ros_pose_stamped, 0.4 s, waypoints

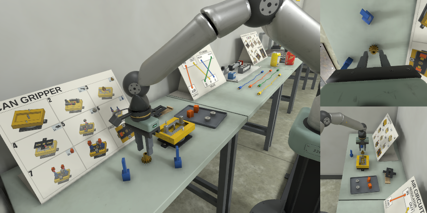R 484 -444 850, 0 0 -100, 4 -100 0, 33. Camera 804 -42 1229, -65 -64 -41, -67 73 -8
pose: {position: {x: 0.4838, y: -0.4444, z: 0.8504}, orientation: {x: 1.000, y: 0.019, z: 0.001, w: 0.000}}
gripper: {position: 0.0335}

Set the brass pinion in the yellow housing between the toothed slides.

pose: {position: {x: 0.4831, y: -0.4449, z: 0.8259}, orientation: {x: 1.000, y: 0.019, z: 0.001, w: 0.000}}
